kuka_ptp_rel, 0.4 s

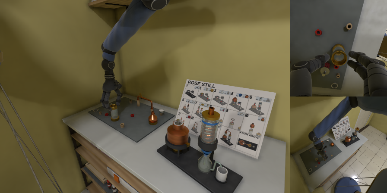R joints 79 17 -117 99 -62 -14 -13, 623 8 115, -2 0 -100, -100 -8 2, 55, tips 0 -39 177, 15 39 178, -15 39 178. Torso joints 940. Base. Camera 102 -747 535, 68 62 -38, 65 -75 -5

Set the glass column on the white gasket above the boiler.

PTP_REL {A1 -0.23, A2 0.00, A3 -0.09, A4 -0.14, A5 0.15, A6 -0.17, A7 -0.15}
GRIP(56.0)
